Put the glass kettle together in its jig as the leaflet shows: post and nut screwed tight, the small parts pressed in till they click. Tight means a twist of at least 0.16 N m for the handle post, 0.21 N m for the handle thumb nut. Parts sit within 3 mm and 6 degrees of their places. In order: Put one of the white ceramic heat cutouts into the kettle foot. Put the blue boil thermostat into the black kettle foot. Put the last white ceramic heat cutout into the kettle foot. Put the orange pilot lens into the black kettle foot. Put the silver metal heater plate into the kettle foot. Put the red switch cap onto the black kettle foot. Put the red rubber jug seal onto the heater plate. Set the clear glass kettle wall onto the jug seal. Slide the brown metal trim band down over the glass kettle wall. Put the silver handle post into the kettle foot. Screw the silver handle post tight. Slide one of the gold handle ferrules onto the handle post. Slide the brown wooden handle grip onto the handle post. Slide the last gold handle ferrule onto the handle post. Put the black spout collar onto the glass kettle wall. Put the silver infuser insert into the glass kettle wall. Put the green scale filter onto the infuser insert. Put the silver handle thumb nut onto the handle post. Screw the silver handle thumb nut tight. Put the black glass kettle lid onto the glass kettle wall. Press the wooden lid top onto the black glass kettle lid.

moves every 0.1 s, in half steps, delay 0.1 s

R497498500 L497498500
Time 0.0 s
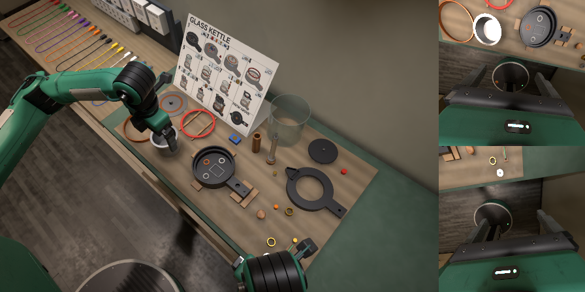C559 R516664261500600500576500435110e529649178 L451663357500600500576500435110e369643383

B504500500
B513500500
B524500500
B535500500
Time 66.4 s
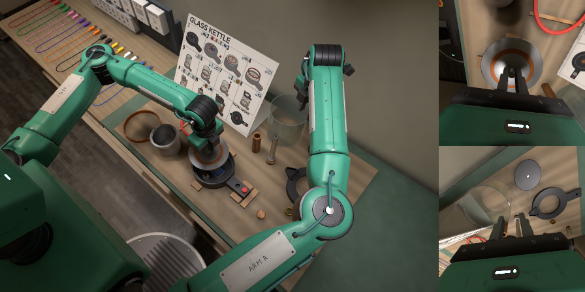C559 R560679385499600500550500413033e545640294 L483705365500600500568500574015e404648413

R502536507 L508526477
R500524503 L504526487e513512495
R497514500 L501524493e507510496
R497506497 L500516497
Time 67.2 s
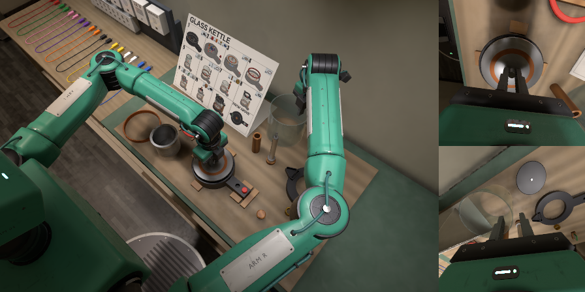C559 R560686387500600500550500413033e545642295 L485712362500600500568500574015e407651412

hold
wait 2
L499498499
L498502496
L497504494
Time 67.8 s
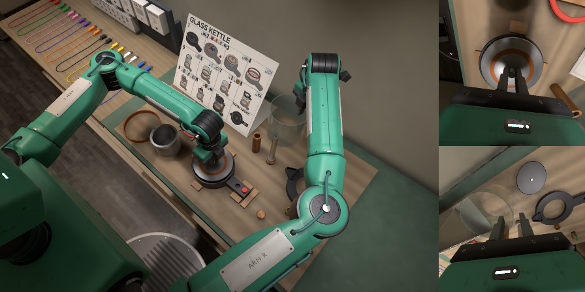C559 R560686387500600500550500413033e545642295 L485713362500600500568500574015e408651412

L496506496
L497506497
L499506499
L499504499
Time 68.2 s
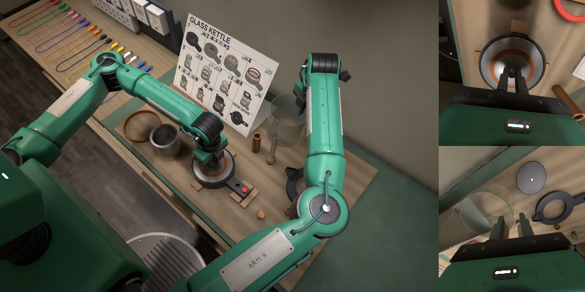C559 R560686387500600500550500413033e545642295 L485714361500600500568500574015e408652412

L497504500
L497506500
L499506499
L499504499
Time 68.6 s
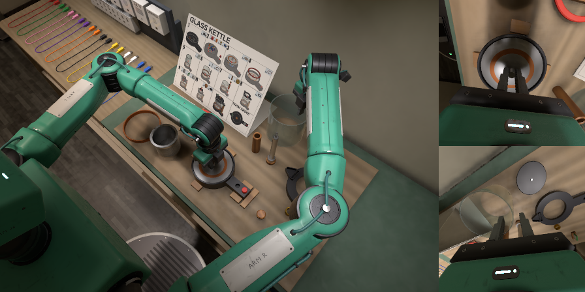C559 R560686387500600500550500413033e545642295 L485716361500600500568500574015e408653412

L499504499
L499506499
L499506499
L499506499
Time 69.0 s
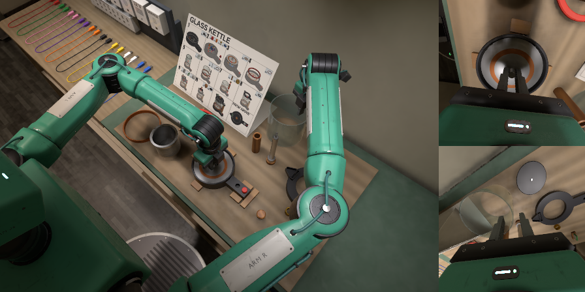C559 R560686387500600500550500413033e545642295 L485718361500600500568500574015e408654412

L500506497
L499498499
hold
hold
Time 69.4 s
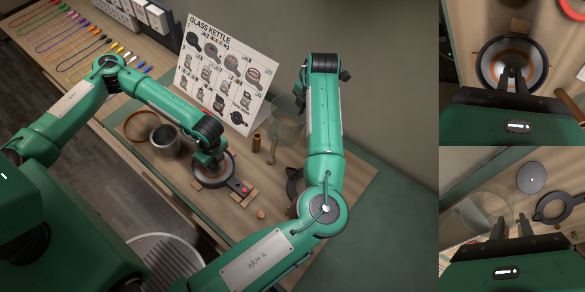C559 R560686387500600500550500413033e545642295 L485718361500600500568500574015e408654412

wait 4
L499500499
hold
L499502499
L499504499
L499506499
L499508499
L499498499
hold
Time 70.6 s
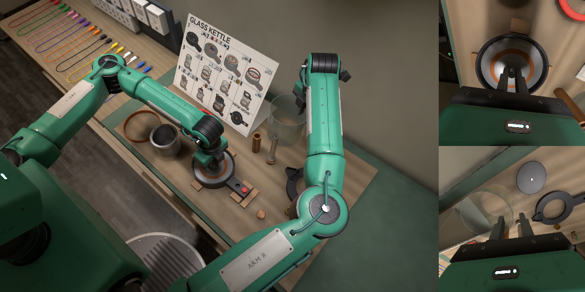C559 R560686387500600500550500413033e545642295 L485718361500600500568500574015e408654412

hold
hold
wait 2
L499498499500500500515
hold
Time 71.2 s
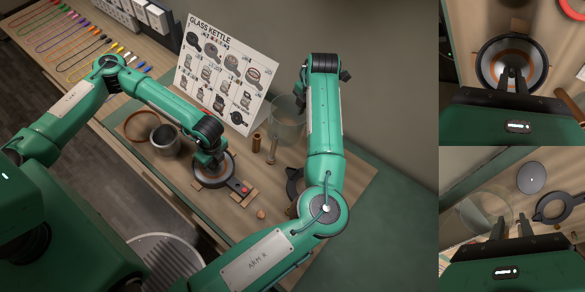C559 R560686387500600500550500413033e545642295 L485718361500600500568500574015e408654412

hold
hold
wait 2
L499494499
L499488499
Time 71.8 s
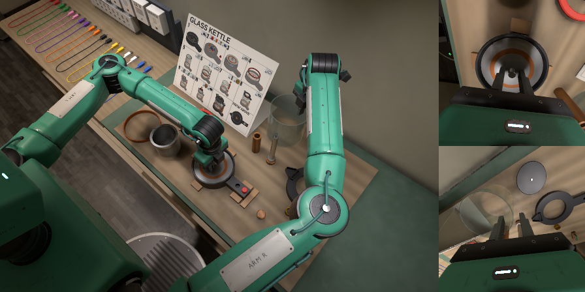C559 R560686387500600500550500413033e545642295 L485718361500600500568500574030e408654412

L499474499
L496464502500500500503
L493460510
L489462523500500500511
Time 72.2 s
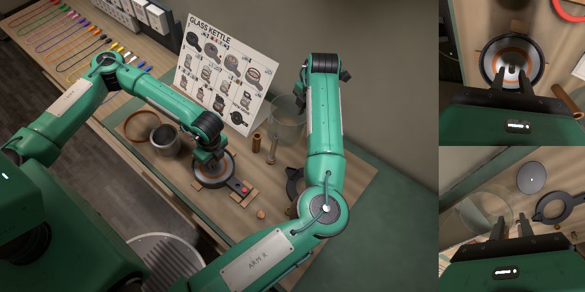C559 R560686387500600500550500413033e545642295 L485711362500600500568500574033e407651412

R497500497 L483472544
R497504497 L475484562500500500510
R496510499 L471494574
R496514499500500500503 L470498581500500500511
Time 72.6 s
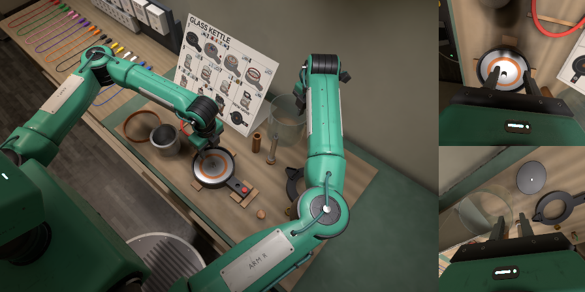C559 R560687387500600500550500413033e545643294 L481707374500600500568500574052e398649416

R497518497 L468500586
R497520497500500500494 L467500584500500500511
R497522497 L468500583
R497522497 L470502581500500500508
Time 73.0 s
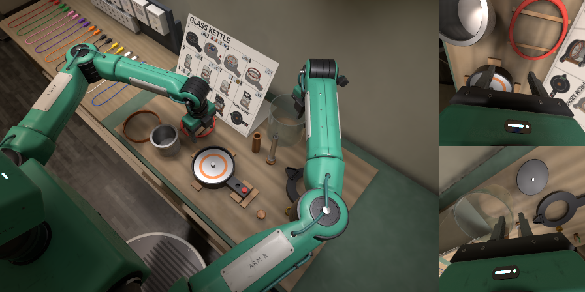C559 R560692387500600500550500413030e545645294 L474708392500600499568501574074e385649419

R500522497 L474504577
R500522497500500500497 L476506569503500500503
R498524496 L482514554
R497522497 L487522537
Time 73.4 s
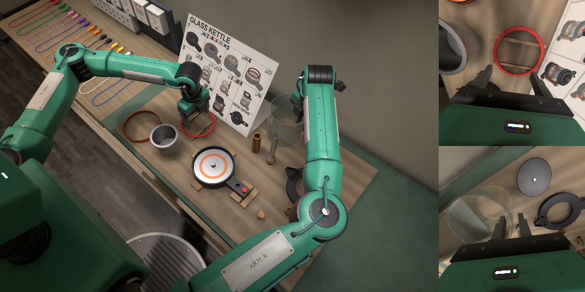C559 R560697386500600500550500413027e546648294 L469710407500600500568500574085e377650420

R499520499 L494526521
R499516499 L495526511500500500500e500508500
R498510496 L496518504
R498504496500500500503 L497508500
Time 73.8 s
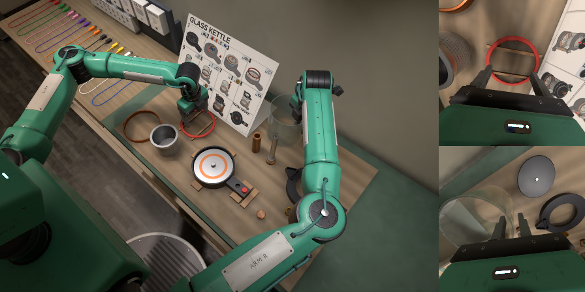C559 R560701386500600500550500413027e546650294 L468715411500600500568500574085e376652420

L499502499
R499498499500500500496
hold
hold
